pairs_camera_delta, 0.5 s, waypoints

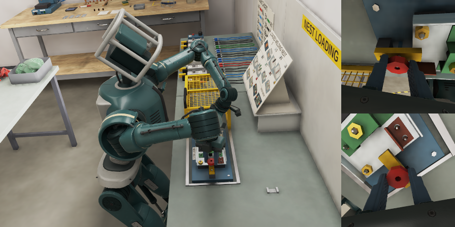R 168 195 1377, 10 84 53, 87 18 -46, 33. L 188 61 1603, -33 70 63, -36 53 -77, 33. Base. Camera 986, -11 -84 -52

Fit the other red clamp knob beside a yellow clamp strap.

R: position x=+0 y=+3 z=+2 rotation rx=+0.0 ry=-0.1 rz=+0.0 grip=-31 | L: position x=+0 y=+3 z=-1 rotation rx=-0.3 ry=+0.4 rz=+0.1 grip=-33 | base forward=+0 left=+0 turn_left=+0.0
